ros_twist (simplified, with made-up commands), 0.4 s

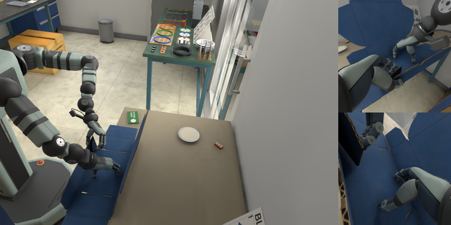R 629 -152 833, 1 1 -100, 82 58 1, 72, tips 12 -6 103, 17 79 105, 3 77 104, -11 76 102. L 537 -74 876, -5 -70 -71, -100 7 0, 22, tips 13 -21 103, 17 -58 104, 3 -53 104, -10 -55 102. Base. Camera 928 -666 1628, -10 78 -62, 98 20 9

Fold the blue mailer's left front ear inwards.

right_twist: {linear: {x: 0.000, y: 0.000, z: 0.000}, angular: {x: 0.00, y: 0.00, z: 0.00}}
right_gripper: {position: 0.066}
right_thumb: {thumb_x: 0.000, thumb_y: 0.017, thumb_z: 0.003}
right_index: {index_x: 0.000, index_y: -0.005, index_z: 0.000}
right_middle: {middle_x: 0.001, middle_y: 0.000, middle_z: 0.003}
right_ring: {ring_x: 0.000, ring_y: 0.000, ring_z: 0.000}
left_twist: {linear: {x: 0.003, y: 0.002, z: 0.003}, angular: {x: 0.00, y: 0.00, z: 0.00}}
left_gripper: {position: 0.022}
left_thumb: {thumb_x: 0.001, thumb_y: 0.015, thumb_z: 0.002}
left_index: {index_x: 0.000, index_y: -0.005, index_z: 0.001}
left_middle: {middle_x: 0.000, middle_y: -0.008, middle_z: 0.001}
left_ring: {ring_x: 0.000, ring_y: -0.002, ring_z: 0.000}
cmd_vel: {linear: {x: 0.000, y: 0.000}, angular: {z: 0.000}}
